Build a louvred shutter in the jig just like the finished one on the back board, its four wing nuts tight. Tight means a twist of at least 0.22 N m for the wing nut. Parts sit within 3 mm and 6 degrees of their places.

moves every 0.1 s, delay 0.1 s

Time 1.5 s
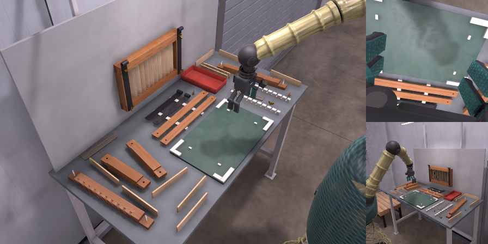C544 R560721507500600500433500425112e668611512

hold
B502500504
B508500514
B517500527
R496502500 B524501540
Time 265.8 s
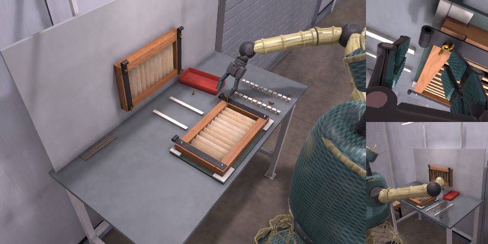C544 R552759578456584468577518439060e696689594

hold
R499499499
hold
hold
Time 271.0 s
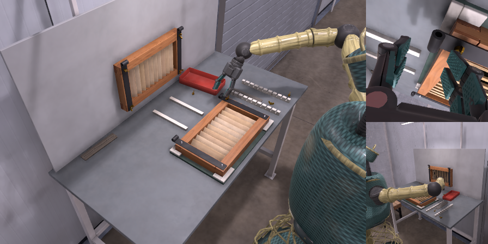C544 R548760579455583468576518438058e693691594

R508499487
R496506485
R485507489
R481503497e481501502
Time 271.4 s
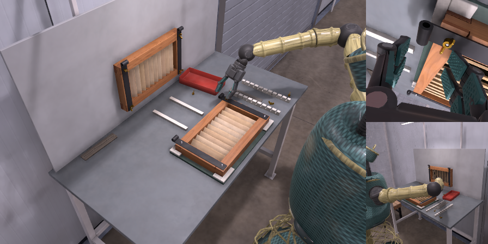C544 R548762574456584469577518439060e692689594

R484500506e485503502
R490499513e491505502
R498499517e500504501
R507501516
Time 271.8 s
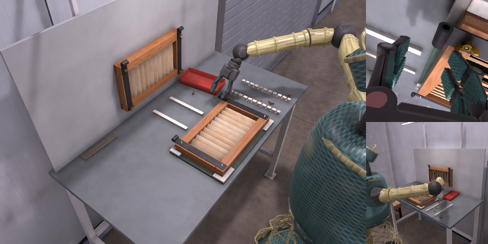C544 R543761579456584468577518439061e688691595

R514499510
R518498504
R518496497
R516493493
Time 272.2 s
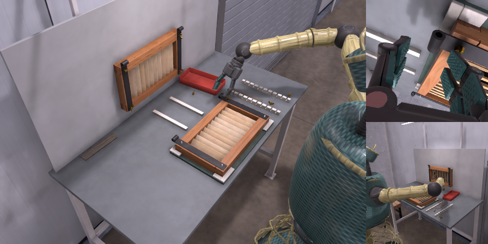C544 R548761579455583468577518438058e693691594

R512494495
R505497497
R499500497
R497500498
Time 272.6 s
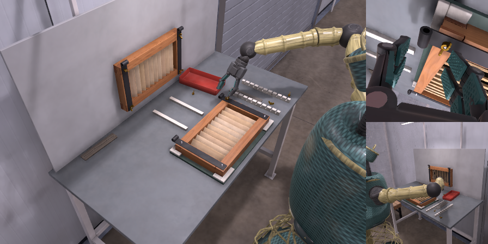C544 R552759578456584469577518439060e696690594

R498500498
R496504492
R491509487
R486507490
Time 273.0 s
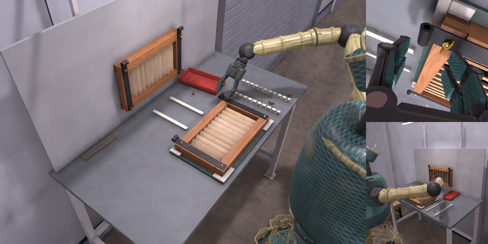C544 R549761575456584468577518439060e693689594

R483502498e484502502
R485500506e486504502
R490500513e491506502
R497500518e500504501
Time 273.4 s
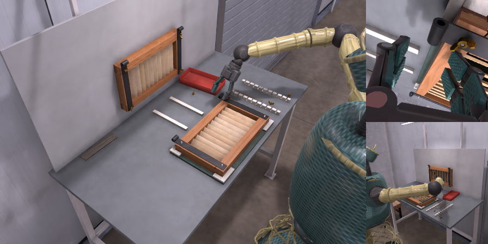C544 R543762577456584468578517439061e687691595

R506501517
R514499510
R518498504
R518495497
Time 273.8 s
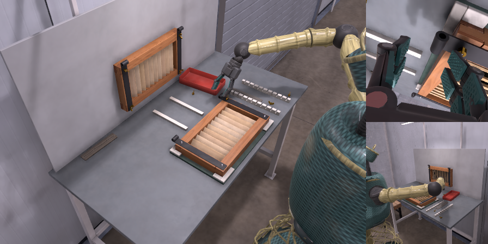C544 R547761581455584468577518439059e692691594

R514493488
R503499482
R492507483
R484508490
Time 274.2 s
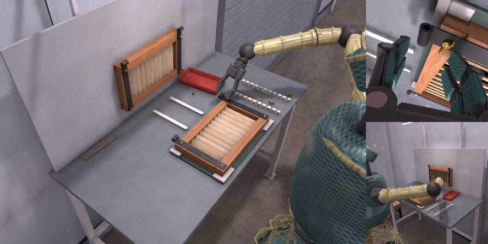C544 R550761575456584469577518439060e694689594

R482503498e483502502
R485500506e486504502
R490499513e492505502
R498499517e500504501
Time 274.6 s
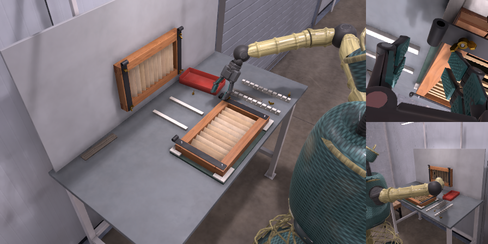C544 R543762577456584468577518439060e687691595

R507501517
R514500511
R518498504
R518495497
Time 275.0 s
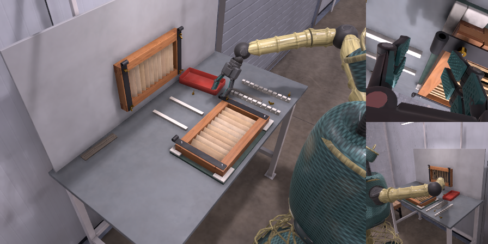C544 R547761580455583468577518438059e692691595

R516493493
R512494494
hold
hold
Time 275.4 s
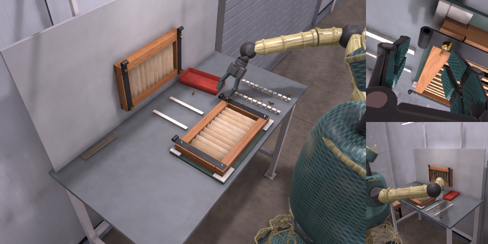C544 R552759578455584469577518439060e696690594

R498500498
R500498499500499500472
R503490500
R509484502501500499500
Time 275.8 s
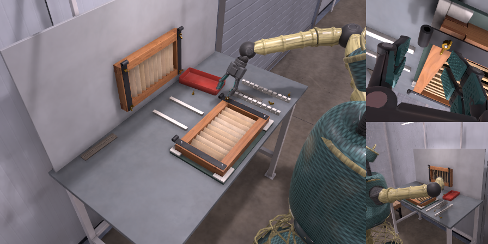C544 R552758578456584468578518440048e697689594

R526487505504499496500e522494495
R543495509506498494500e533497493
R551500513506497494500e538501492
R553502513506497493500
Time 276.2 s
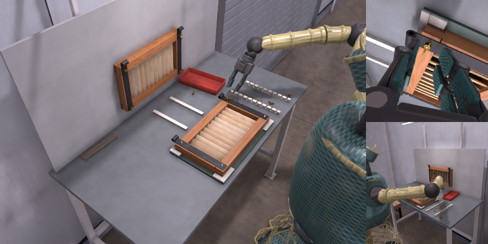C544 R568754582462589474580517443032e710688591

R552503512506497492500
R552502512506497492500
R553502512506497492500e538506487
R553503512506497492500e536510487
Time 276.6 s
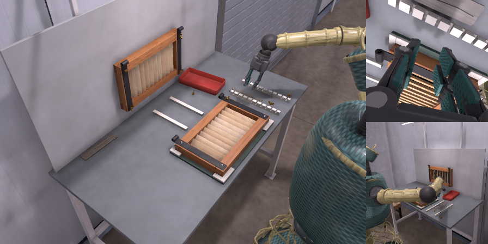C544 R591755588473594481584514448032e727689585

R553503513506497492500
R553502512506497492500
R553502512506497492500
R553502512506497492500
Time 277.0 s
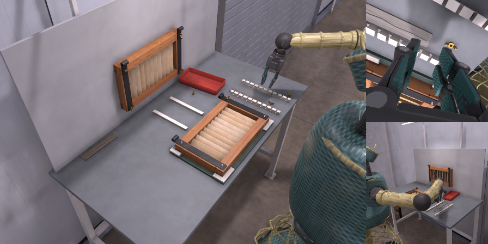C544 R615756593483598489588510453032e743694578

R552502512506497491500
R552503512506497491500
R549506511505497492500
R544509510504497493500
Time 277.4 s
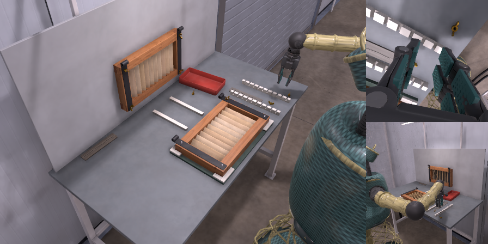C544 R638758599494600497590504457032e758702570

R530513507503498494500
R516515504502499496500
R505510501
hold
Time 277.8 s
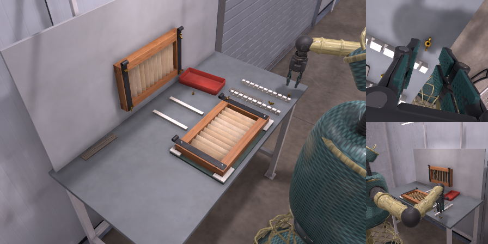C544 R647763601499600500591501459032e762706566

hold
hold
R500500500
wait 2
R500500500
hold
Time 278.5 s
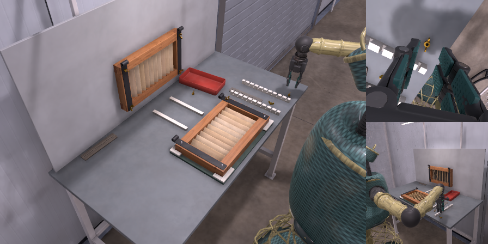C544 R647763602500600500591500459032e762706566

hold
hold
R500510499500500500484
R500522499
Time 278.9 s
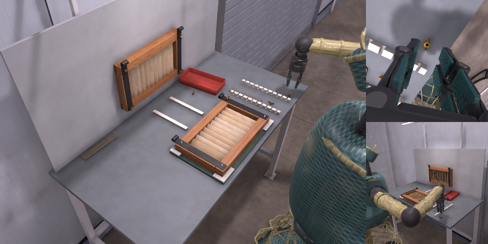C544 R647765602500600500591500459030e762707566

R500530500
R499531500
R499527499
R499519499
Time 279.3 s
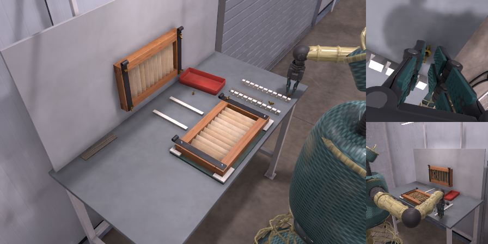C544 R647778602500600500591500459016e762708567

R500510499
hold
hold
R500499499500500500484
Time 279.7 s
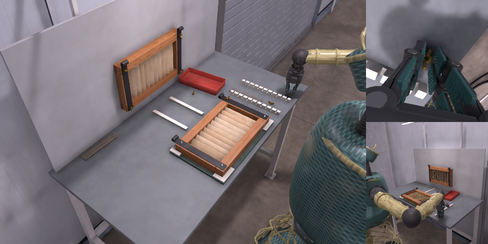C544 R647781602500600500591500459016e761708567

hold
R499499500
R499499500
hold
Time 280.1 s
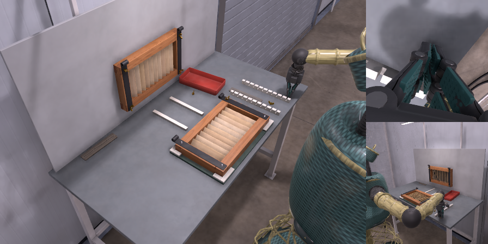C544 R647781602500600500591500459003e761708567

hold
R500488499
R500475499
R499463499
R497456497e499497501
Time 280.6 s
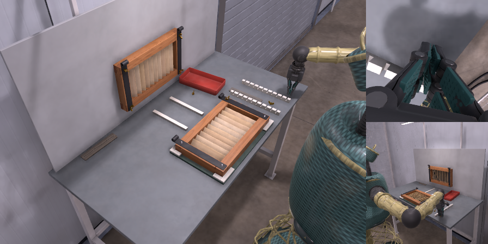C544 R647774601499600500591500459003e762707566

R490457488
R481465477
R472478468
R468492461
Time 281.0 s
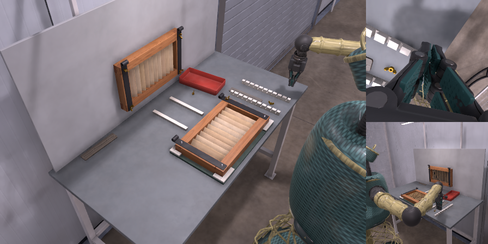C544 R641757594500600500591500459003e758702570

R467498459
R467500458
R467500458
R466500459e466481517
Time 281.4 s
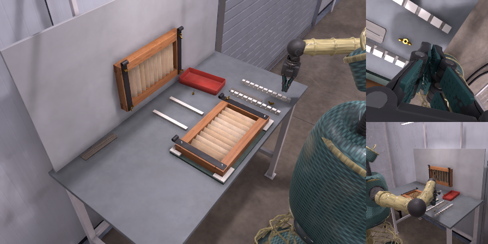C544 R627756577500600500591500459003e746693577

R466500458e462481517
R466500458499499501500e459479516
R466500459e456478515
R467501459e452478513
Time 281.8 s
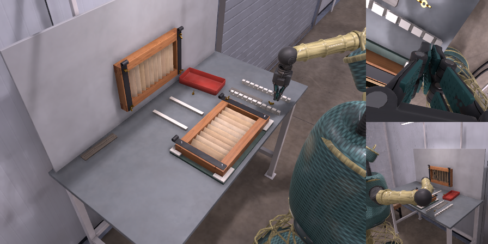C544 R613756558500600500592500460003e727683584

R470504462e454482511
R474508467e457487509
R482514478e469495507
R490516489e482502505
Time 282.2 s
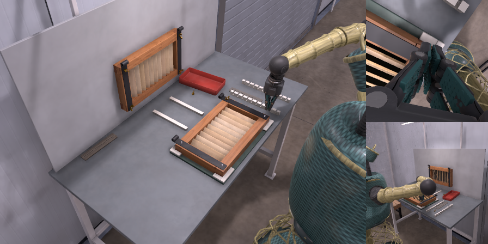C544 R601759543500600500592500460003e709677588

R497510495e492504502
hold
R500500500
R499500500
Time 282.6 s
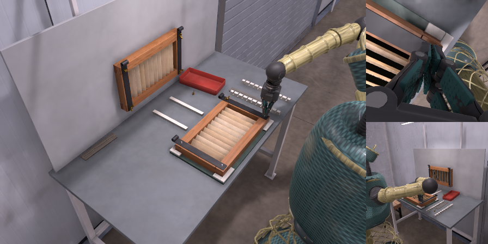C544 R599762541500600500592500460003e707678589

hold
hold
R500502499
R500504499
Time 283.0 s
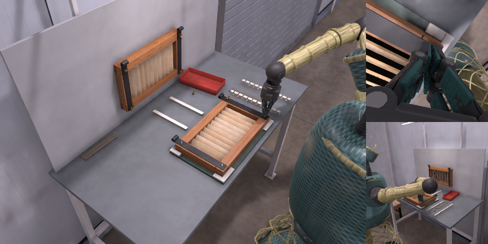C544 R599762541500600500592500460003e707678589

R500505500
R500504500
R500504499
R499504499
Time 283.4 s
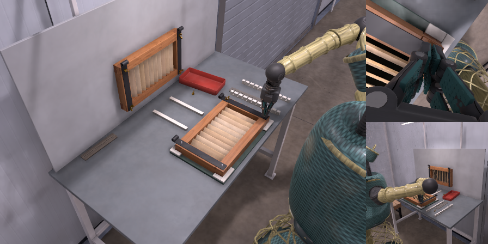C544 R599764541500600500592500460003e707679589

hold
R500501500
hold
R500501500500500499500
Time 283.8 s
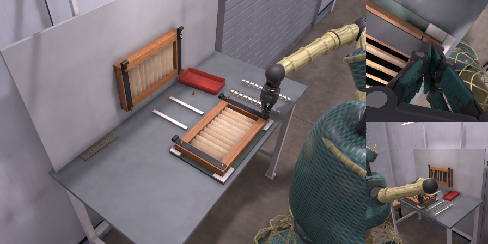C544 R599765541499600500592500460003e706679589

hold
R500501500500503500500
R500501500500520500500e500500500
R500501500500538499500
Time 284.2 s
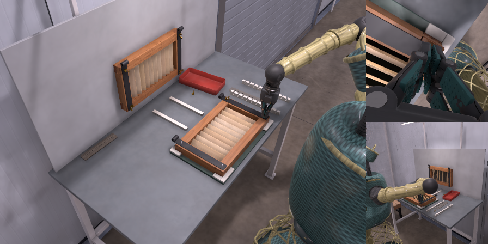C544 R599765541500600499589500454003e706678589

R500501500500546499500e498496499
R500501500500548500500
R500501500500548500500e499497499
R500501499500545499500
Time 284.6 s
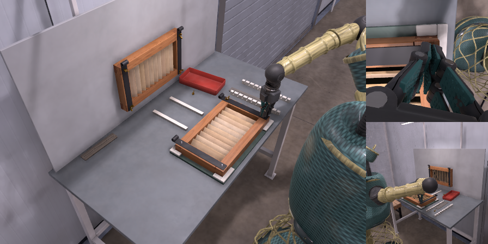C544 R599765541500600499539500408003e706676589

R500499499500528499500
R500498499
hold
hold
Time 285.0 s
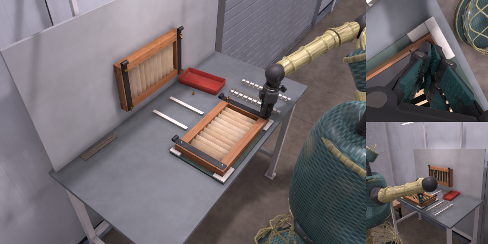C544 R599765541500600500507500400003e706675588

R500498499500501500518
R500498499500501500540
R500494499500500499540
R500491500500496499534
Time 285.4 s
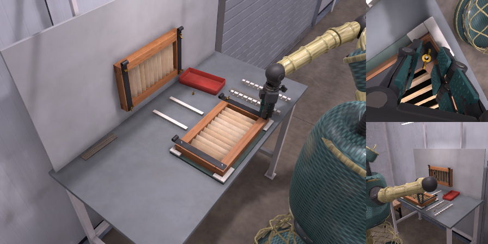C544 R599764541500600500506499400045e706674588

R500493500500478500500e503503500
R500497500500459500500e502508502
R500499500500451500500
R499499500500450500500e501506502
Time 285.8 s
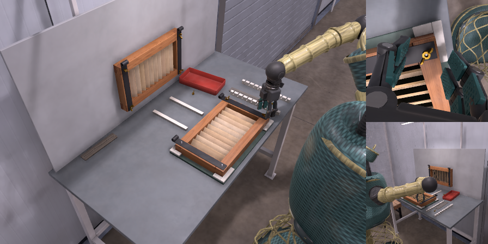C544 R599762541500600500555499417060e707676588

R499499499500449500500
R500499500500449500500e502506502
R500498500500450501500
R500498500500450501500e503507501
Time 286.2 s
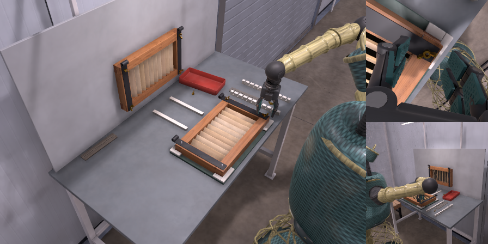C544 R599761541500600499598500480060e707678589

R498498499498463501500
R496499497494484501500
R493498496490496502500
R491497495487499502500
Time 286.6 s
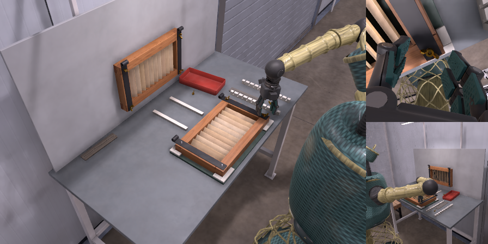C544 R597761540499600491599502514060e708681589

R490497493485499503500
R489498493484498503500
R488497493484498503500
R488497493483499503500
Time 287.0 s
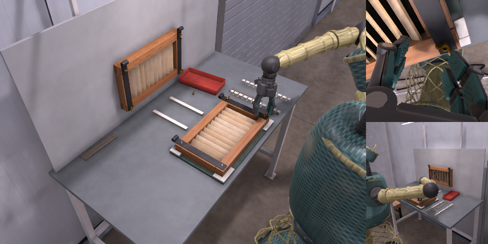C544 R593759537496595468598510515060e709686590

R489497494484499504500e502519503
R491498495486499504500
R493502495489499503500
R495507497493500501500
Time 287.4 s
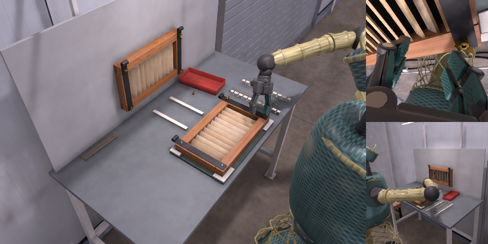C544 R589759535492585449597517514060e709693592

R496508503497500500500
R496504512
R500500516
R507499517
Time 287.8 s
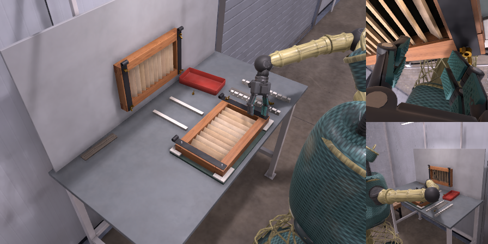C544 R588761538492584446598518513060e709695592

R513496512
R517493506
R515496493
R510505484
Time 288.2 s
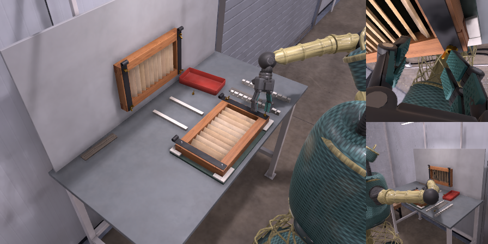C544 R594759540492584446597518513060e717695590

R501508483e498506502
R492504485e489502504
R486501491
R482500498
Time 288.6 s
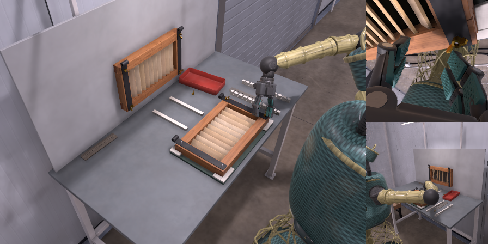C544 R592761534492584446597518514061e713695591

R483499507
R489500514
R498499517
R507498517
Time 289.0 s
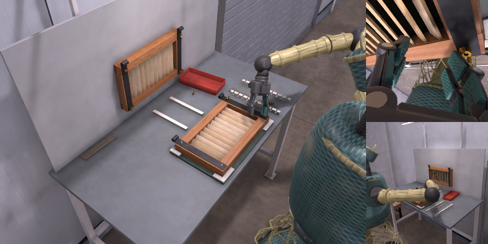C544 R588761538493584446598517513060e709694592

R513496513
R517493507
R516496496
R510505485
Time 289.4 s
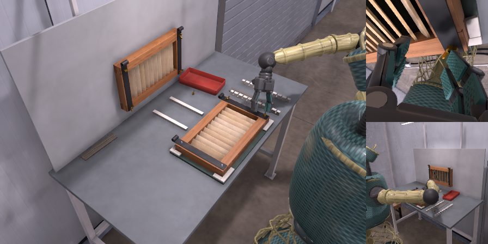C544 R594759540492584446597518513060e717695590

R500508482e497505502
R492504484
R486501490
R482499498
